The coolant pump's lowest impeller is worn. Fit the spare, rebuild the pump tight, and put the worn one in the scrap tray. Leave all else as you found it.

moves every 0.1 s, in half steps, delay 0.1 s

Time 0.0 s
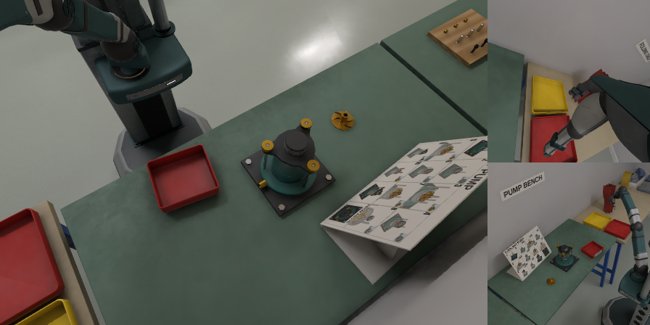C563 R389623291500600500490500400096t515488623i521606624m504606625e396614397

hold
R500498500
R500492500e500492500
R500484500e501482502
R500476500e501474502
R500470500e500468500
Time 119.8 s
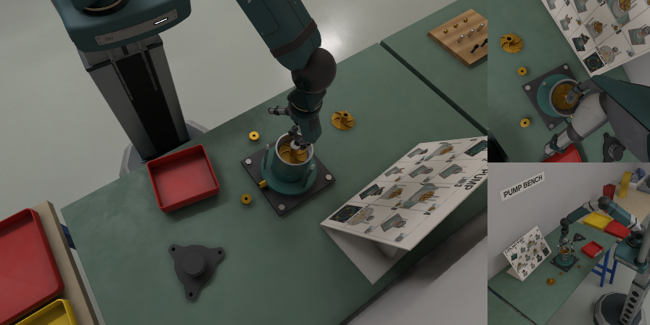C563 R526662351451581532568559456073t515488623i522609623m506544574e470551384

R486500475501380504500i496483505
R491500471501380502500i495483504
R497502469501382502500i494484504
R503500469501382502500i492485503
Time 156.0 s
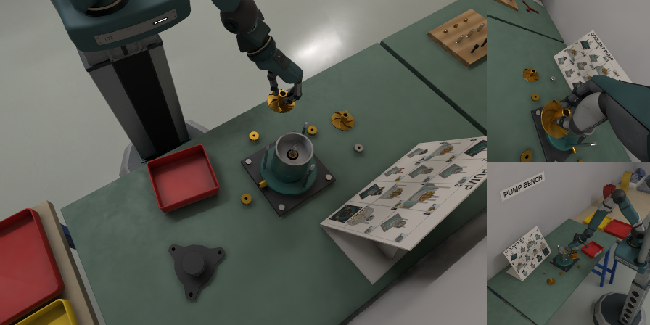C563 R525661379500600499592500460013t515531624i522560625m504559624e458531403

R495576536500492500500
R494578534500494500500
R492586535500494500500
R492594535500494500500
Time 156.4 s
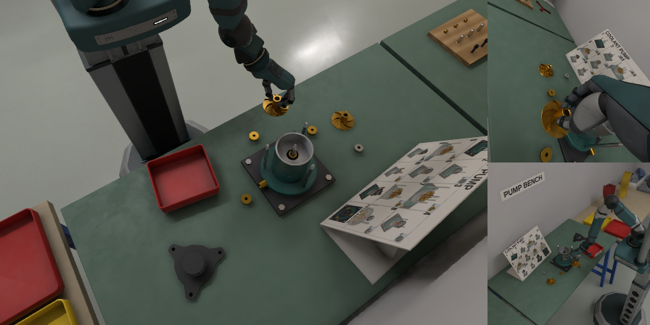C563 R523678386500600500594500465013t515532624i522560625m504559624e469539402

R496594529500494500500t503519494i498487495m501495498
R497584520500496500500
R496566512
R498548505
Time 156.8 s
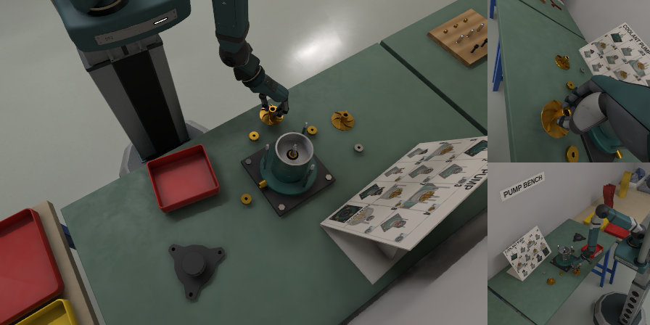C563 R522697391499600500595501469013t516532624i522561625m504559625e482555401

R500532500
R500520500
R500508500
R500502500
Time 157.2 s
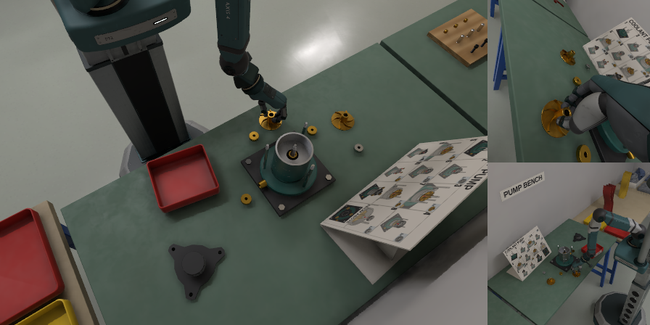C563 R522704392500600500595500469013t516531624i522560625m504559624e486563399

R500502500500500500500
hold
R500502500t502514495i499490496m500496498
Rt500505499i499497499m500499500
R500500500t500499500i500501500m500501500
Rt500497500i500503500m500504500
Rt500495500i500505500m500505500
Rt500484500i500518500m500518500
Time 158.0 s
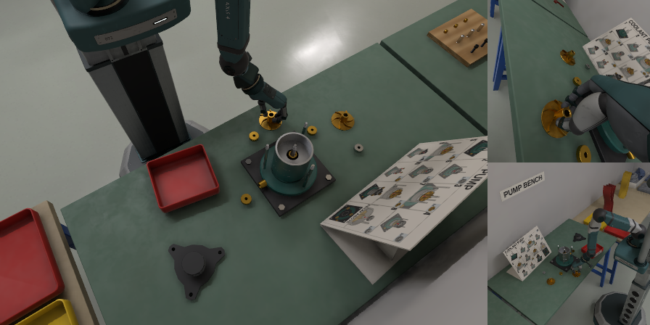C563 R522704392500600500595500469018t516528624i522563625m504561624e486563400

Rt500473500i500529500m500528501
Rt500466500i500535500m500535501
Rt500468496i500532496m500531499
Rm500523497
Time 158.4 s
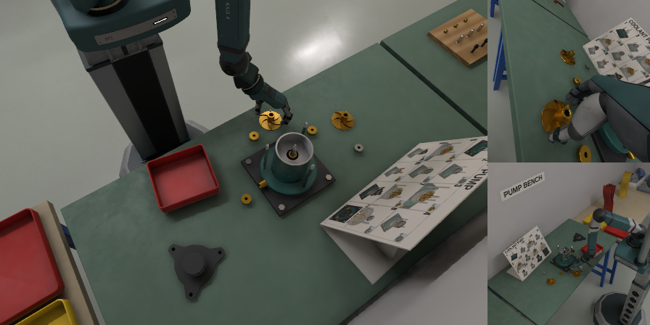C563 R522704392500600500595500469082t515498625i522596626m504593626e486563399

hold
Rt499496498
Rt499499500
hold
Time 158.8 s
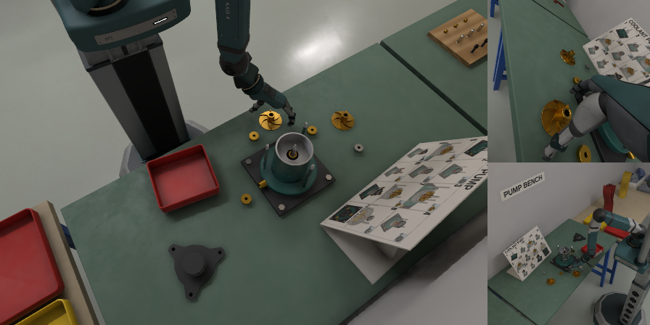C563 R522704392500600500595500469096t515484621i522610622m504610623e486563399

hold
Ri499500500
hold
R500498500
R500494500
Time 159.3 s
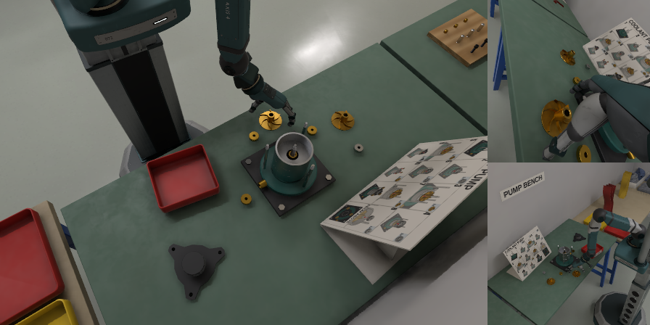C563 R522704392500600500595500469096t515484621i521610622m504610623e486563399

R501482502
R500466500
R501450497
R502436493500502500500
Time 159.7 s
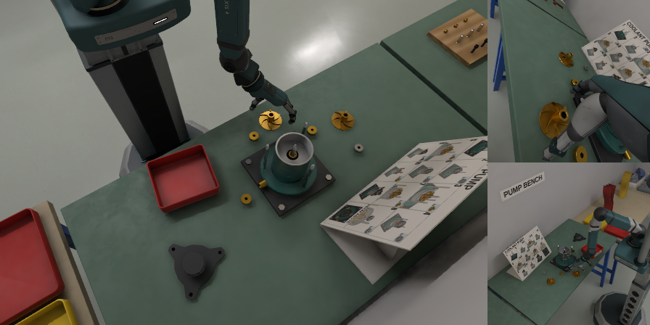C563 R522700392500600500595500469096t515484621i521610622m504610623e484560400

R504422481500504500500
R504412471500506500500
R505408462498506501500
R508410454499508503500
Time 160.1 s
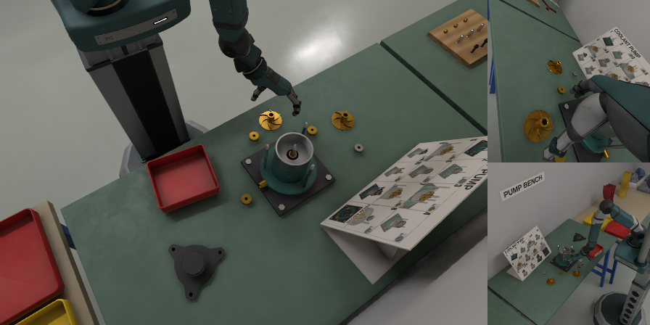C563 R523684388500600500594500466096t515483621i521610622m504610623e474546402

R514420441499510503500
R520432428498512501500
R522450417498514501500
R522468406498514501500
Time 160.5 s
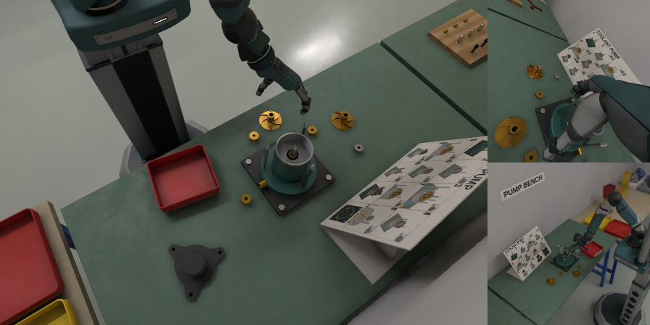C563 R526666376500600499592500460096t515483621i521610622m504610623e462535401

R518482406498512501500
R515492411498512501500
R514502420498510501500
R516512430498508501500
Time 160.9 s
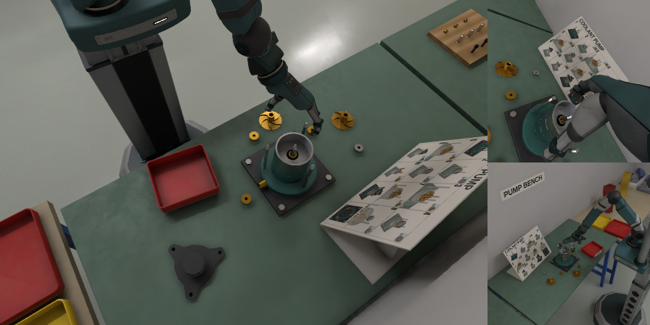C563 R530662357498600498587501451096t515483621i521610622m504610623e461536395

R512538453
R505558474497502499500
R502562489
R500554496
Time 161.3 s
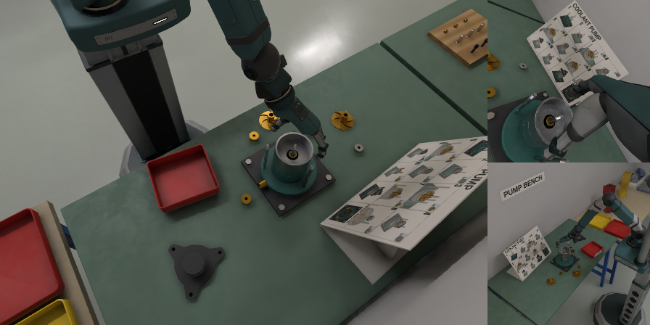C563 R533669347498600498585501448096t515483621i521610622m504610623e466544388

R498540501
R496528501
R498514501
hold
